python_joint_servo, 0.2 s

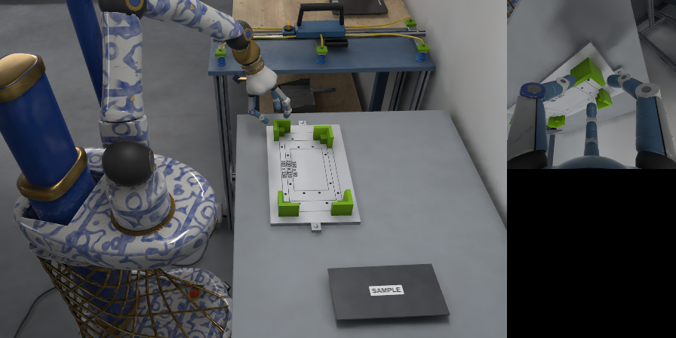R joints 72 -25 133 113 -5 39 31, 304 383 74, 40 1 -92, 71 62 32, 54, tips 0 -35 147, 30 18 146, -31 18 147. Torso joints 493. Base. Camera 541 -614 884, -21 67 -71, 96 28 -2
arm.servo_j([1.254, -0.429, 2.321, 1.971, -0.092, 0.685, 0.534])
arm.gripper.move(0.054)
arm.move_thumb(0.000, -0.035, 0.147)
arm.move_index(0.030, 0.018, 0.146)
arm.move_middle(-0.031, 0.018, 0.147)
torso.move(0.493)
base.move(0.000, 0.000, 0.000)

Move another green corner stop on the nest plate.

arm.servo_j([1.265, -0.476, 2.336, 1.996, -0.069, 0.622, 0.530])
arm.gripper.move(0.038)
arm.move_thumb(0.000, -0.025, 0.147)
arm.move_index(0.022, 0.013, 0.146)
arm.move_middle(-0.021, 0.012, 0.147)
